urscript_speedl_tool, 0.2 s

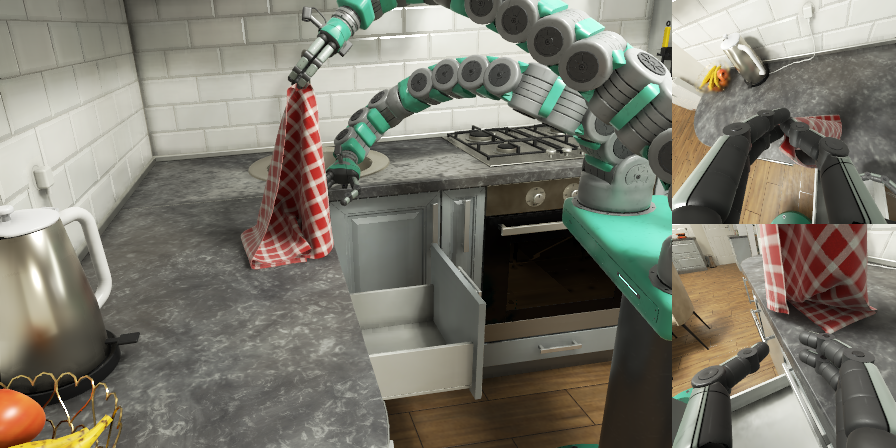R -28 419 1259, -23 37 -90, -97 0 24, 32, tips 0 -25 145, 12 24 147, -12 24 147. L -83 104 1117, -64 64 -43, -25 36 90, 0, tips 0 4 146, 12 -1 147, -12 -7 149. Camera 1324, -2 36 93, 100 6 0

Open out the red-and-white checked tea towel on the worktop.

speedl(in_tool([0.000, 0.000, 0.000, 0.00, 0.00, 0.00]), a=5) # right
rq_move(190) # right
set_thumb([0.000, 0.000, 0.000]) # right
set_index([0.000, 0.000, 0.000]) # right
set_middle([0.000, 0.000, 0.000]) # right
speedl(in_tool([0.000, 0.000, 0.000, 0.00, 0.00, 0.00]), a=5) # left
rq_move(255) # left
set_thumb([0.000, 0.000, 0.000]) # left
set_index([0.000, 0.000, 0.000]) # left
set_middle([0.000, 0.000, 0.000]) # left
